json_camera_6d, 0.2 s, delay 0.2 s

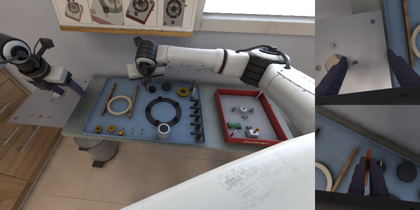R -60 -106 650, -12 15 98, 97 -18 14, 9. L -351 -46 581, 3 35 94, 99 8 -6, 81. Base. Head -20 52. Camera 518, 0 -62 -79
{"right": {"position": [-0.060, -0.106, 0.650], "rotation": [-0.197, -0.972, 0.124, 0.973, -0.179, 0.144], "gripper": 0.009}, "left": {"position": [-0.351, -0.046, 0.581], "rotation": [0.095, -0.935, 0.341, 0.995, 0.078, -0.063], "gripper": 0.081}, "base": [0.000, 0.000, 0.000], "head": [-0.350, 0.906]}

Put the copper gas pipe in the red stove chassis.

{"right": {"position": [0.003, -0.087, 0.613], "rotation": [-0.151, -0.979, 0.135, 0.984, -0.136, 0.111], "gripper": 0.000}, "left": {"position": [-0.351, -0.047, 0.579], "rotation": [0.098, -0.934, 0.344, 0.995, 0.084, -0.055], "gripper": 0.071}, "base": [0.000, 0.000, 0.000], "head": [-0.349, 0.904]}
